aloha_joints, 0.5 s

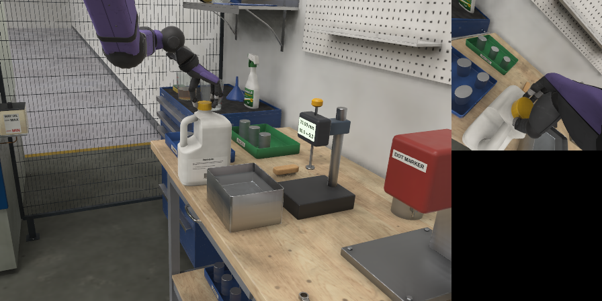R joints 5 39 58 76 -55 -11, 574 -229 268, 0 0 -100, 30 -95 0, 41, tips 18 16 122, 21 72 123, 3 71 123, -12 65 120, -28 67 108. Torso joints 601. Base. Camera -729 -158 593, 93 -10 -35, -10 -99 3
[0.092, 0.677, 1.010, 1.322, -0.961, -0.184, 0.44, 0.018, 0.016, 0.122, 0.021, 0.072, 0.123, 0.003, 0.071, 0.123, -0.012, 0.065, 0.120, -0.028, 0.067, 0.108, 0.601, 0.000, 0.000, 0.000]

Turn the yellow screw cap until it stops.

[0.094, 0.676, 1.013, 1.321, -0.961, -0.188, 0.72, 0.016, 0.003, 0.121, 0.020, 0.089, 0.123, 0.003, 0.088, 0.123, -0.012, 0.086, 0.120, -0.028, 0.088, 0.105, 0.601, 0.000, 0.000, 0.000]
